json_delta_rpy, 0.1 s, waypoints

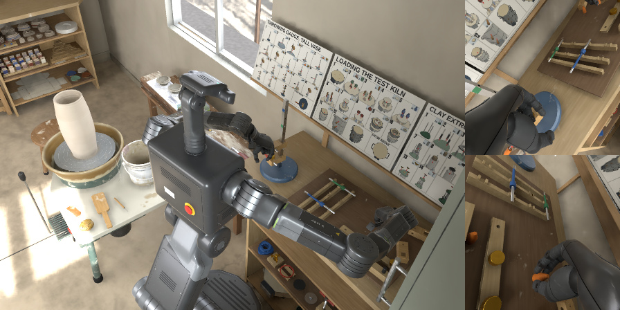R 469 -490 74, 16 -12 -98, 61 79 0, 8, tips 15 35 125, 23 58 126, 6 59 126, -10 41 60, -21 40 54. L 365 24 176, -1 6 -100, -86 52 4, 15, tips 15 -25 125, 16 -68 125, 6 -43 74, -10 -40 66, -21 -39 60. Base. Camera -613 -739 1315, 54 51 -67, 69 -72 0

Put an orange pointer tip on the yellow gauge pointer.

{"right": {"position": {"x": -22.8, "y": 70.8, "z": 8.2}, "rotation": {"roll": 0.8, "pitch": 0.6, "yaw": 7.6}, "grip": 0.00, "thumb": {"thumb_x": 0.7, "thumb_y": 7.0, "thumb_z": -1.8}, "index": {"index_x": -0.7, "index_y": -3.3, "index_z": -1.0}, "middle": {"middle_x": -0.1, "middle_y": -4.5, "middle_z": -1.8}, "ring": {"ring_x": -0.2, "ring_y": -0.8, "ring_z": 0.3}, "little": {"little_x": 0.7, "little_y": 0.2, "little_z": 0.8}}, "left": {"position": {"x": -0.2, "y": 0.4, "z": 0.1}, "grip": 0.17, "thumb": {"thumb_x": 0.3, "thumb_y": -0.1, "thumb_z": 0.0}, "index": {"index_x": -0.3, "index_y": 0.0, "index_z": 0.0}, "middle": {"middle_x": 0.6, "middle_y": 0.0, "middle_z": -1.3}, "ring": {"ring_x": -0.1, "ring_y": -0.9, "ring_z": -1.6}, "little": {"little_x": 0.2, "little_y": -0.4, "little_z": -0.3}}, "base": {"forward": 0.1, "left": 0.2, "turn_left": 0.0}}
